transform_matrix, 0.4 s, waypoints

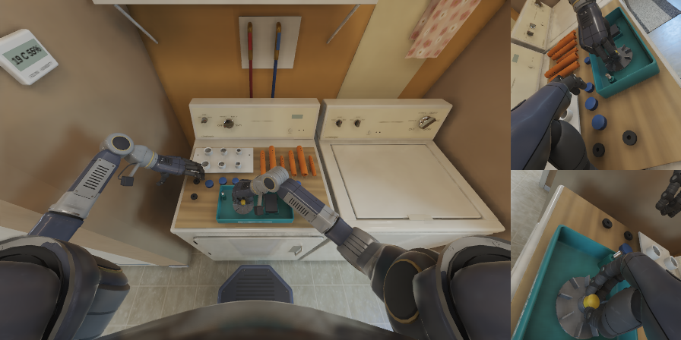R 405 52 964, 0 0 -100, 26 97 0, 11, tips 14 33 123, 23 59 124, 6 59 124, -10 43 56, -22 42 51. L 446 286 1056, -1 0 -100, -19 98 0, 96, tips 15 35 107, 21 -129 108, 4 -129 110, -13 -129 106, -30 -122 87. Base. Head 0 55. Camera 104 1 1627, 57 0 -82, 0 -100 0
right matrix: -0.967 0.257 0.004 0.405 0.257 0.967 0.004 0.052 -0.003 0.005 -1.000 0.964; gripper: 0.011; thumb: 0.014 0.033 0.123; index: 0.023 0.059 0.124; middle: 0.006 0.059 0.124; ring: -0.010 0.043 0.056; little: -0.022 0.042 0.051
left matrix: -0.983 -0.186 -0.005 0.446 -0.186 0.983 0.001 0.286 0.005 0.002 -1.000 1.056; gripper: 0.096; thumb: 0.015 0.035 0.107; index: 0.021 -0.129 0.108; middle: 0.004 -0.129 0.110; ring: -0.013 -0.129 0.106; little: -0.030 -0.122 0.087
base: 0.000 0.000 0.000
head: 0.000 0.959

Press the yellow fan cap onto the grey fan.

right matrix: -0.967 0.257 0.001 0.406 0.257 0.967 -0.001 0.050 -0.001 -0.001 -1.000 0.972; gripper: 0.020; thumb: 0.013 0.028 0.124; index: 0.023 0.064 0.125; middle: 0.006 0.064 0.125; ring: -0.010 0.044 0.055; little: -0.021 0.041 0.051
left matrix: -0.841 -0.540 -0.001 0.503 -0.540 0.841 -0.002 0.253 0.002 -0.001 -1.000 1.055; thumb: 0.015 0.029 0.114; index: 0.021 -0.121 0.114; middle: 0.004 -0.123 0.115; ring: -0.013 -0.123 0.111; little: -0.028 -0.119 0.090
head: -0.002 0.959
